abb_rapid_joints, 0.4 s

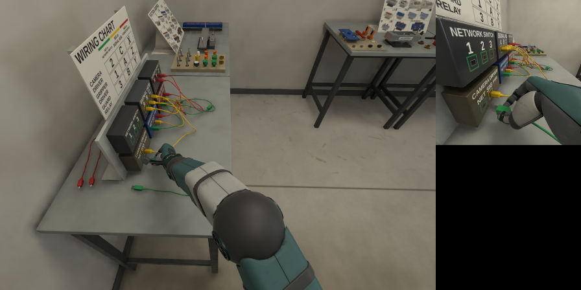R joints -85 53 80 -7 56, 86 769 58, -46 50 -73, 72 69 2, 3, tips 17 34 124, 16 59 126, 7 45 62. Torso joints 598. Base. Head 53 49. Camera -13 235 698, 40 52 -75, 79 -61 0
MoveAbsJ [-85.3,52.6,79.6,-7.3,55.9], vmax, fine, tool0;
g_MoveTo 3.1;
Set_thumb [16.7,34.1,123.9];
Set_index [16.2,59.4,125.6];
Set_middle [6.7,45.0,61.7];
Set_torso [598.3];
Set_base [0.0,0.0,0.0];
Set_head [52.6,48.7];

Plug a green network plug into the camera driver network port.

MoveAbsJ [-85.2,51.9,80.7,-7.7,55.8], vmax, fine, tool0;
g_MoveTo 0.0;
Set_thumb [19.8,50.9,118.7];
Set_index [18.9,42.1,119.3];
Set_middle [6.6,45.0,61.9];
